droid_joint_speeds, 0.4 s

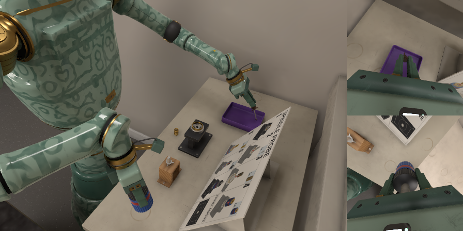R joints 58 65 -73 126 86 -98 -133, 394 -285 190, 25 -3 -97, 67 -72 20, 52. L joints 42 37 -50 76 43 -57 -126, 620 309 105, 66 2 -75, 3 -100 1, 11. Torso joints 467. Base. Camera 587 -573 755, -25 70 -67, 94 35 1

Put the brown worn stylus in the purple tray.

[0.00, 0.00, 0.00, 0.00, 0.00, 0.00, 0.00, 0.62, -0.11, 0.02, -0.01, 0.04, -0.12, 0.07, 0.08, 0.91, 0.000, 0.000, 0.000, 0.000]
